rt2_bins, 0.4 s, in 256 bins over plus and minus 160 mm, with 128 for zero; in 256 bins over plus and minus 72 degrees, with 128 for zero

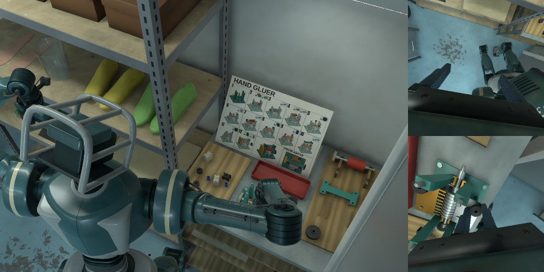R 188 -486 93, 0 0 -100, -95 -30 0, 25. L 229 222 432, 0 0 -100, -34 -94 0, 110. Base. Camera -501 -402 1421, 61 10 -79, 14 -99 -2

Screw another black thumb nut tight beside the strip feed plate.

0 128 129 128 129 128 46 207 128 128 128 128 128 128 0 128 128 128
